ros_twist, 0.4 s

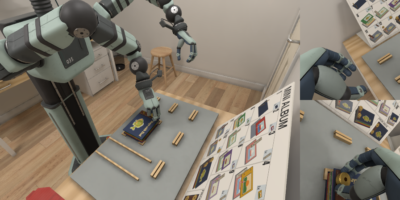R 486 -29 56, 0 0 -100, 71 -71 0, 19, tips 12 21 104, 20 52 106, 5 52 105, -8 36 47. L 534 210 193, -7 -42 -91, -99 16 0, 30, tips 13 -18 104, 18 -61 105, 3 -61 105, -11 -61 102. Base. Camera 709 -464 534, -37 68 -63, 91 42 -8

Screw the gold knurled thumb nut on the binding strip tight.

right_twist: {linear: {x: 0.000, y: 0.000, z: 0.000}, angular: {x: 0.00, y: 0.00, z: 0.00}}
right_gripper: {position: 0.034}
right_thumb: {thumb_x: 0.001, thumb_y: -0.026, thumb_z: 0.001}
right_index: {index_x: 0.001, index_y: 0.030, index_z: 0.001}
right_middle: {middle_x: 0.000, middle_y: 0.027, middle_z: 0.001}
right_ring: {ring_x: 0.000, ring_y: -0.003, ring_z: 0.008}
left_twist: {linear: {x: 0.000, y: -0.001, z: 0.000}, angular: {x: 0.00, y: 0.00, z: 0.00}}
left_gripper: {position: 0.030}
left_thumb: {thumb_x: 0.000, thumb_y: 0.000, thumb_z: 0.000}
left_index: {index_x: 0.000, index_y: 0.000, index_z: 0.000}
left_middle: {middle_x: 0.000, middle_y: 0.000, middle_z: 0.000}
left_ring: {ring_x: 0.000, ring_y: 0.000, ring_z: 0.000}
cmd_vel: {linear: {x: 0.000, y: 0.000}, angular: {z: 0.000}}
